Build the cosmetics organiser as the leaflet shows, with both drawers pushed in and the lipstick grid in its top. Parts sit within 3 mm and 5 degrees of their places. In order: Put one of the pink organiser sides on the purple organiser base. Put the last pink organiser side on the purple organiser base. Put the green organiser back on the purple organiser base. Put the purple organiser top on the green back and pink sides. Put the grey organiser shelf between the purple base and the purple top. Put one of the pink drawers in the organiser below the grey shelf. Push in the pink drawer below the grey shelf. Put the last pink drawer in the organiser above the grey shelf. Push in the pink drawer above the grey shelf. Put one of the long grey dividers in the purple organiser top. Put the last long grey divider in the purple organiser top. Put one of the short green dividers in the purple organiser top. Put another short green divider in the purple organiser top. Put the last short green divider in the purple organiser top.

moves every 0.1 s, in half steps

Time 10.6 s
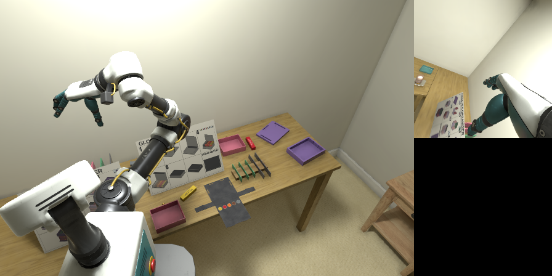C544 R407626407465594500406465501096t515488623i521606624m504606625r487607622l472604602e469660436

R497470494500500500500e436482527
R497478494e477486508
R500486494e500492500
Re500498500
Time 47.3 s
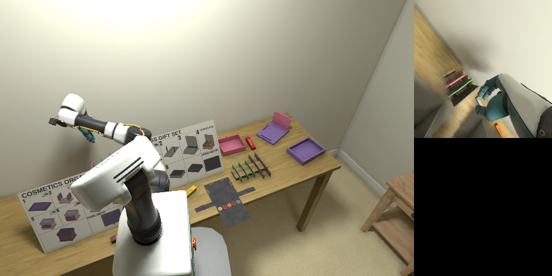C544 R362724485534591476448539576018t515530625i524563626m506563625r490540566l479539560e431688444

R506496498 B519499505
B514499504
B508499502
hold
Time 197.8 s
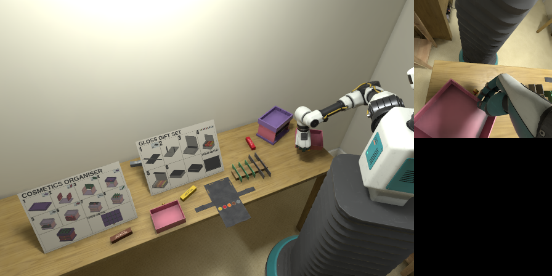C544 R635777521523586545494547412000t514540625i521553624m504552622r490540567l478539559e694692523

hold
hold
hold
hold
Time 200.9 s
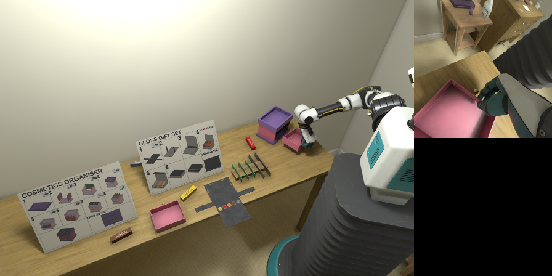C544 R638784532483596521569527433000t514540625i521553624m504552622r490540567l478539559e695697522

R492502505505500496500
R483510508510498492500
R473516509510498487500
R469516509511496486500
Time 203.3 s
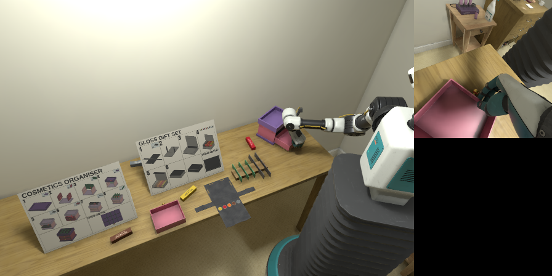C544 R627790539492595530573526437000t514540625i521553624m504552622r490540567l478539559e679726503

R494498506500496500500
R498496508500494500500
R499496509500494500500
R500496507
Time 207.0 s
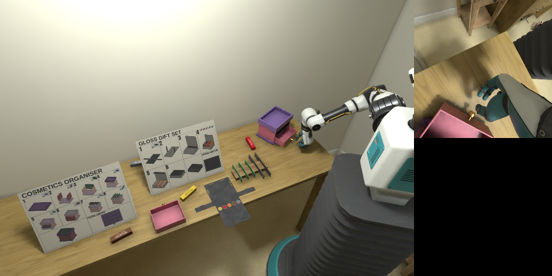C544 R634792543460583540559556442016t515531624i524562626m506562625r490540567l478539559e701695520

R478520520
R465516530
R458508538
R456500541500500500500
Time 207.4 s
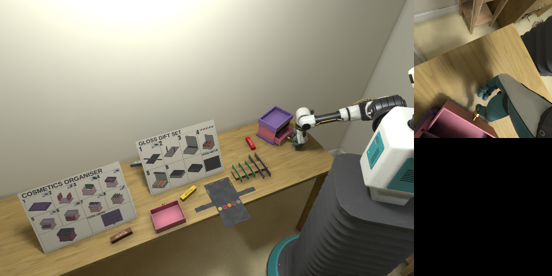C544 R627795550460583540559556442015t515532624i524562626m506562625r490540567l478539559e696709513

R458496538
R465496530
R475496522t500499501
R485498512
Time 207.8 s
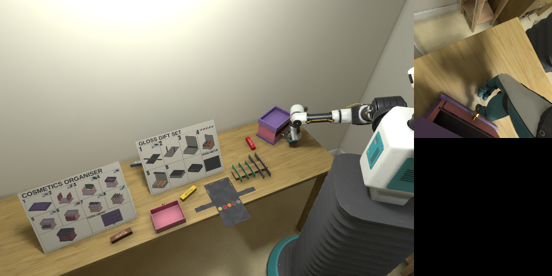C544 R621795556460583540559556442016t515532624i524562626m506562625r490540567l478539559e688716511

R492496505
Rt500499500
R498496499500500500500
Rt499497500
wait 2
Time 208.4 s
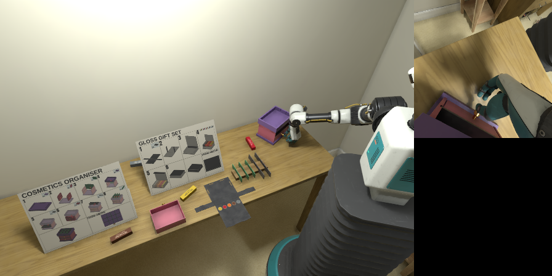C544 R621795557460583540559556442014t515533624i524562626m506562625r490540567l478539559e687716511

R512488484500502500500t499496500m500501500
R520476468497504498500
R505450461481516493500t500499500
R482428461469530490500
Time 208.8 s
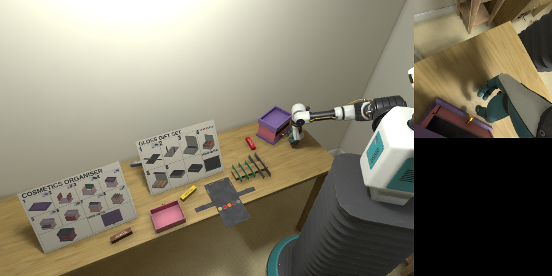C544 R623791551464585537557552436018t515529624i524562626m506563625r490540567l478539559e691710515

R474424463464538490500t500501500
R478440463466540491500
R486458470474532493500
R492474479482524496500
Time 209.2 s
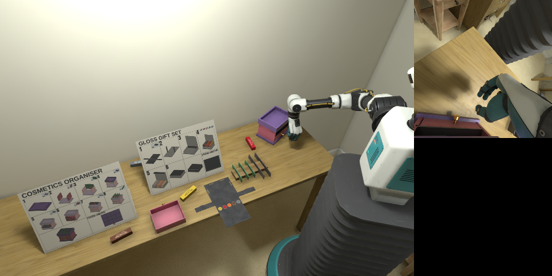C544 R619779544477594525540533414017t515530624i524562626m506563625r490540567l478539559e686701523

R497486489489514498500
hold
hold
hold
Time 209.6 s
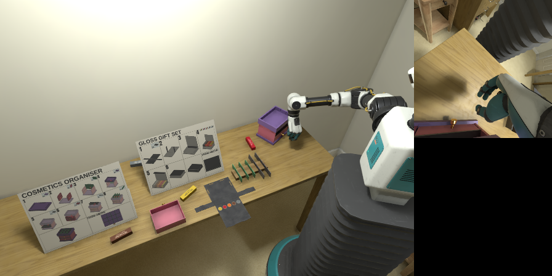C544 R619777543480595522535528411017t515530624i524562626m506563625r490540567l478539559e686700523

B502502501
B508507506
B516514512
B525522518
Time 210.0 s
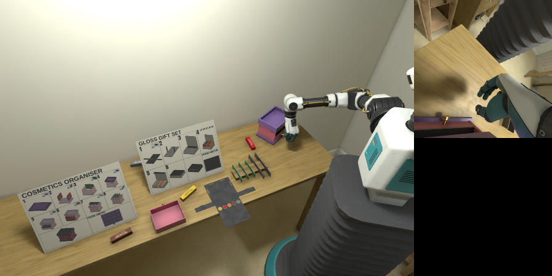C544 R614778540479595521537528411017t515530624i524562626m506563625r490540567l478539559e680700522

B533529524
B538535528
B543540532
B547543535
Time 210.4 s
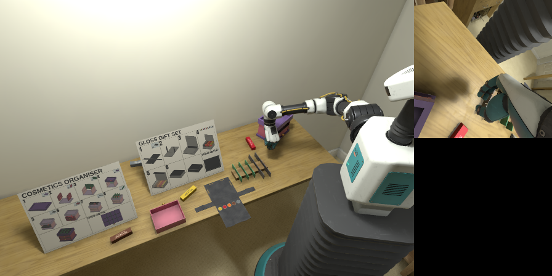C544 R579777523477595520545528415017t515530624i524562626m506563625r490540567l478539559e652700513

B549545537
B549546537
B546544535
B545542534
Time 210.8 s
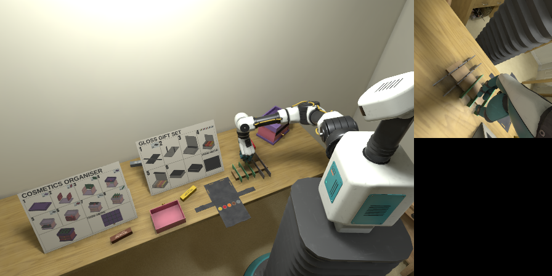C544 R547778503476595517553528420017t515530624i524562626m506563625r490540567l478539559e617700498

R503496497 B539536530
B535531526
B527524520
B519517514
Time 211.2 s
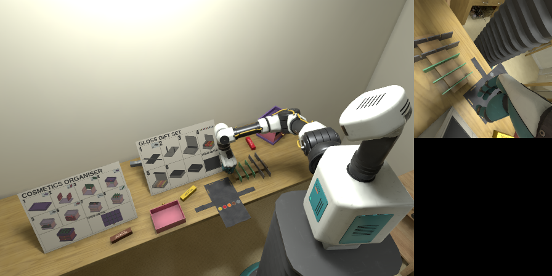C544 R520778482474595515559528425017t515530624i524562626m506563625r490540567l478539559e592699484

B511510508
B506504504
B508502504
B516504509
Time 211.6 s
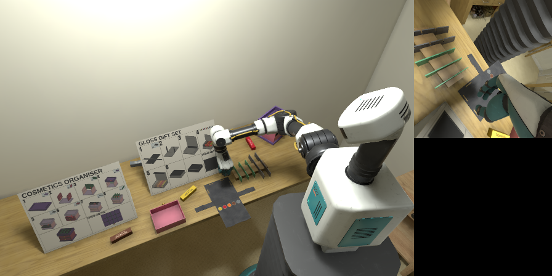C544 R516777480473595515560528425017t515530624i524562626m506563625r490540567l478539559e586699481

B526507514
B534510519
B541512523
B545514526
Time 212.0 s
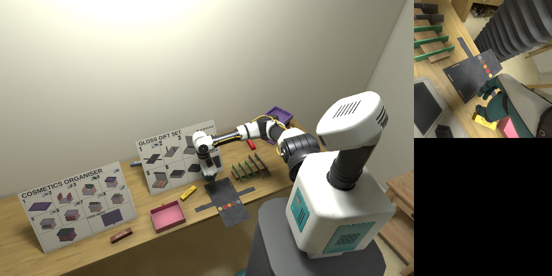C544 R493777468473595513565528429017t515530624i524562626m506563625r490540567l478539559e566701475

B546514527
B548514527
B545513526
B542513524
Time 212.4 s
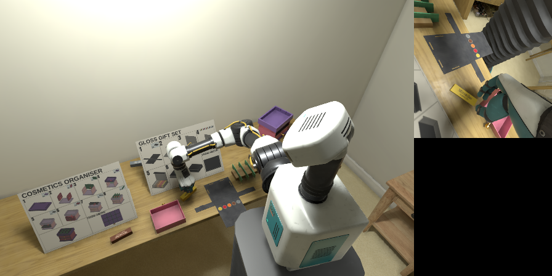C544 R466778453472595511570528435017t515530624i524562626m506563625r490540567l478539559e538700466

B536511521
B530509517
B521506512
B511503506
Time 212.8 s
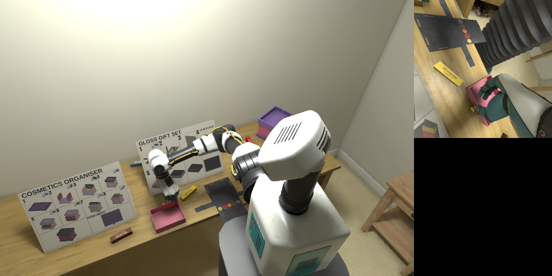C544 R451778443472595510573528438017t515530624i524562626m506563625r490540567l478539559e520699458

hold
hold
hold
hold
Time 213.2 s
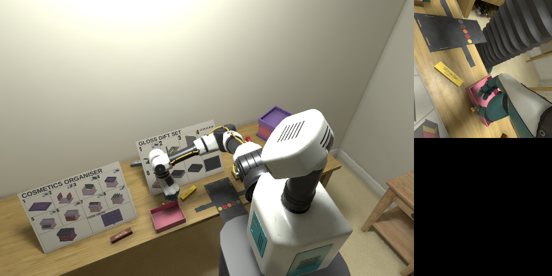C544 R452777444471595510573528438017t515530624i524562626m506563625r490540567l478539559e519699458

hold
hold
hold
hold
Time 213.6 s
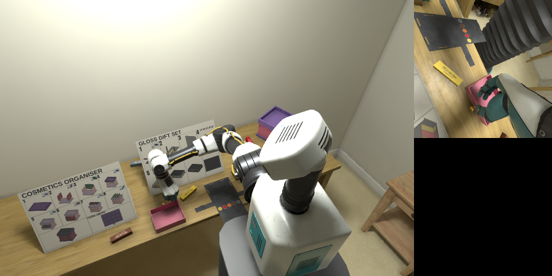C544 R451778443472595510573528438017t515530624i524562626m506563625r490540567l478539559e519700458

hold
R498500497493508500500
R494502494486520496500
R490504492477530497500
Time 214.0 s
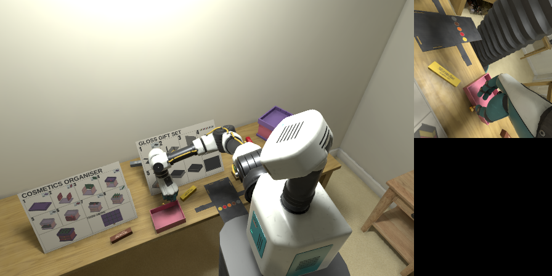C544 R451778442474596506567523430017t515530624i524562626m506563625r490540567l478539559e519700457

R487506489472538496500
R486508492472540496500
R488508491472538496500
R490504492477530497500
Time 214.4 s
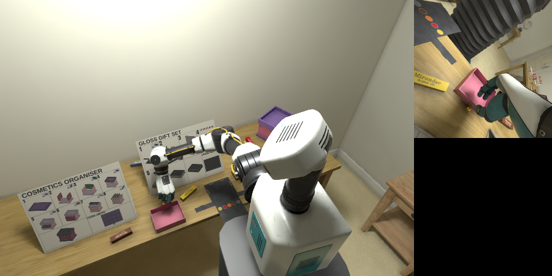C544 R448780441476597495548507413017t515530624i524562626m506563625r490540567l478539559e517700457

R494502494485520497500
R498500497493510500500
hold
hold
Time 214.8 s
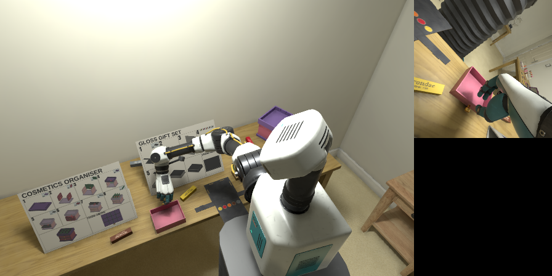C544 R447781440476597490540500408017t515530624i524562626m506563625r490540567l478539559e517701456

R501496497500500500500
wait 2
R503514498
R503532498
R502546496
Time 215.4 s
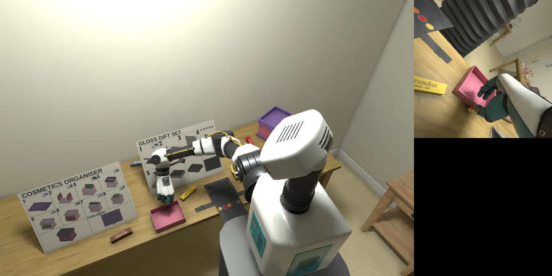C544 R448786440476597489540500408017t515530624i524562626m506563625r490540567l478539559e517704454

R502548496500500500500
R502544496
R501534497
R499516498
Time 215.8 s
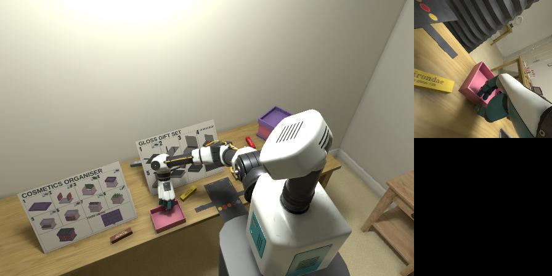C544 R448794440477597489540499408017t515530624i524562626m506563625r490540567l478539559e515712448

hold
R502498499
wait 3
Rt501506500i497494499m498493500
Rt502513499i497488497m498488497
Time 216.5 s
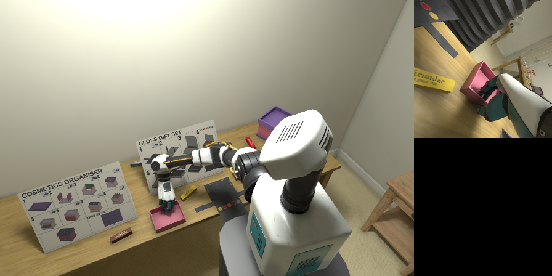C544 R448795440476597489540500408010t515533624i522559625m505559625r490540567l478539559e515713447

Ri498489497m499489497
hold
Rt500508498i499493497m501494497
Rt500512497i499490497m501491496
Rt501516495i498487495m501489494
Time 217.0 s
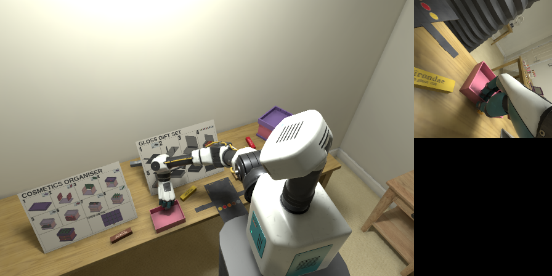C544 R448795440476597489540500408000t516539625i521552624m505552623r490540567l478539559e515713447

Rt501520493i499486494m500487493
Rt502524490i499486492m500487491
Rt502528487i499487493m498487490
hold
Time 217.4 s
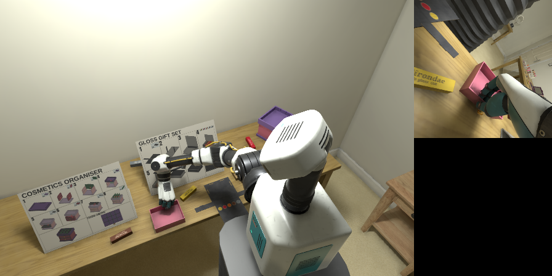C544 R448795440476597490540500408000t515539625i519551623m505550622r490540567l478539559e515713447

hold
hold
Rt499508497i503497498m498500501
Rt500512496i503495498m498501502
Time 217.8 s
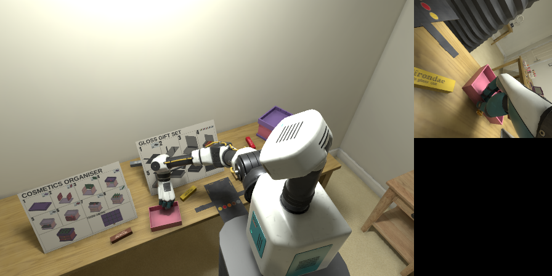C544 R448795440476597490540500408000t515539624i519553624m504551622r490540567l478539559e515713447

R502494499t501515493i502493496
R502494499t501518492i501489495m499498500
Rt501520491i500485493m500496498
Rt501522491i500486494m502494496
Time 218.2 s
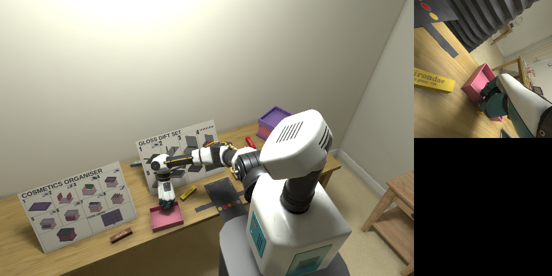C544 R448794440476597489540500408000t516540624i521553624m503552624r490540567l478539559e515713448

hold
hold
R502492499494500497500t497504499i498495499m500497498
R502486499487500494500t497507498i497492497m500494496
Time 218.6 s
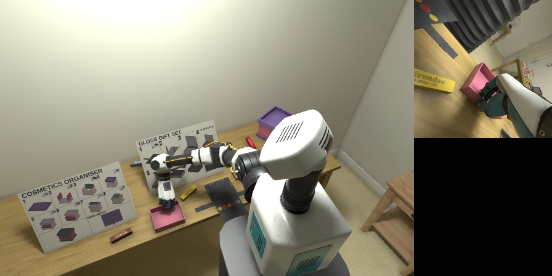C544 R448794440477597488540498408000t516540624i522553624m505553624r490540567l478539559e514713447

R500480500479500492500t498510497i497489496m500491494
R500472500475500489500t499515495i499487494m501490493
R501458502473500490500t501519492i500486493m501488492
R501448502475500489500t502524490i501488494m501487492
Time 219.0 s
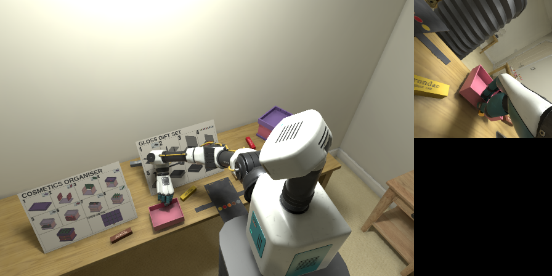C544 R448788440484594470539478411000t514538625i517550623m504551622r490540567l478539559e508712445

R501452502481500491500
R499464498485500495500
R501480497492500498500
hold
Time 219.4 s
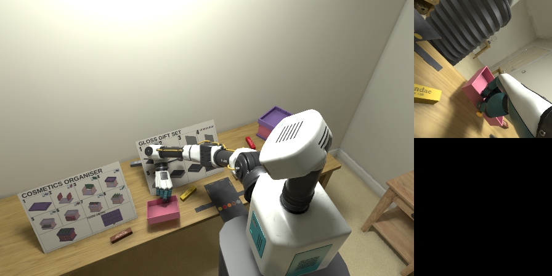C544 R448782440488591462538468413000t515538625i519551624m502549621r490540567l478539559e503710445

hold
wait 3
R505496497
hold
R503496498
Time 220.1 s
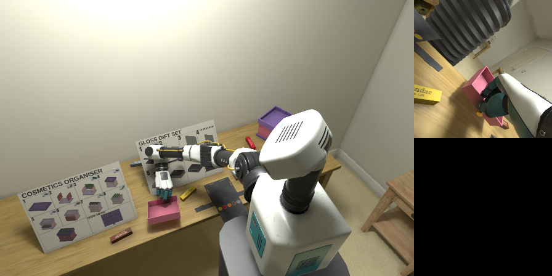C544 R448783440488592462538469413000t515538625i519551624m502549621r490540567l478539559e503710445

hold
hold
hold
R493486483502508499500
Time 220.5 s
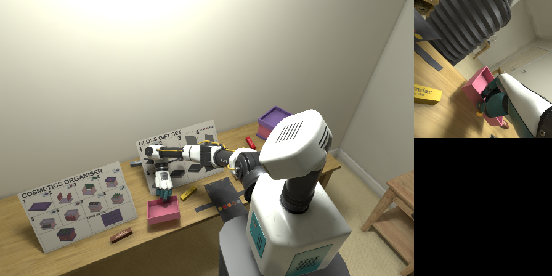C544 R448783440488592462538468413000t515538625i519551624m502549621r490540567l478539559e503710445

R481474467504516500500
R466462450507526500500
R457456439507534500500
R449454425507542500500
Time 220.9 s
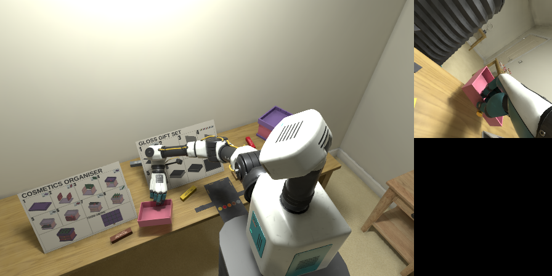C544 R443778433484593467526472407000t515538625i519551624m502549621r490540567l478539559e511707451

R445458418507546500500
R447468417508546502500
R451478424506542503500
R461486442504534502500
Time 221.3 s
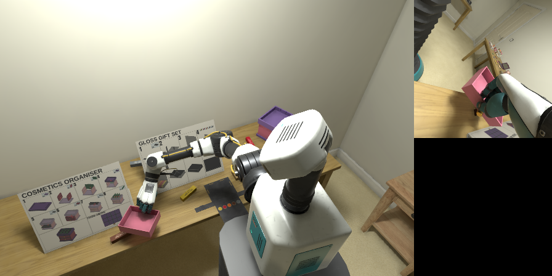C544 R430771417475595481493479403000t515538625i519551624m502549621r490540567l478539559e516704454

R473490458504524502500
R484492477503512501500
hold
R499496498499502503500
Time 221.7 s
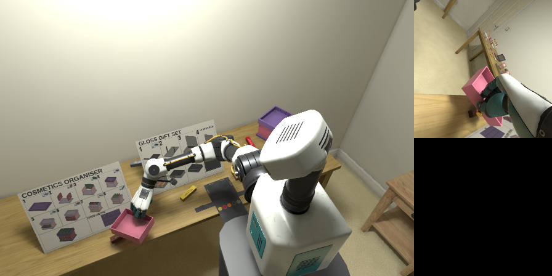C544 R426770411473595485482480404000t515538625i519551624m502549621r490540567l478539559e517708452

hold
hold
hold
B499500497
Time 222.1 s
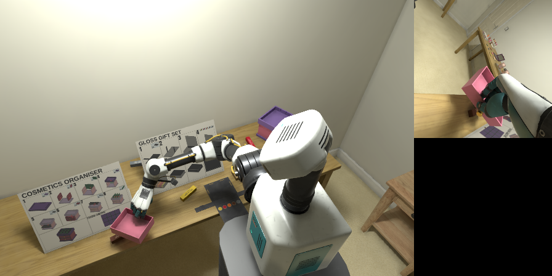C544 R426770411472595485482480404000t515538625i519551624m502549621r490540567l478539559e518707452

B495498488
B488496476
B481495462
B476494451
